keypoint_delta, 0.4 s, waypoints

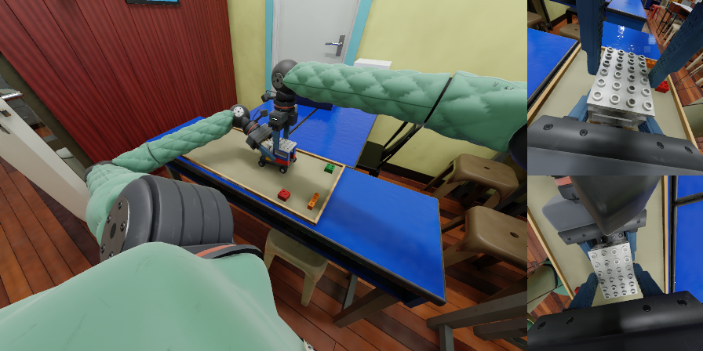R 64 344 554, -1 100 0, 55 1 83, 63. L 54 403 560, 72 50 -48, -55 0 -83, 63. Camera 1219, 0 68 73, 100 0 0

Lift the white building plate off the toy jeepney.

R502496499503501509493501493 L500504500504501505497501494
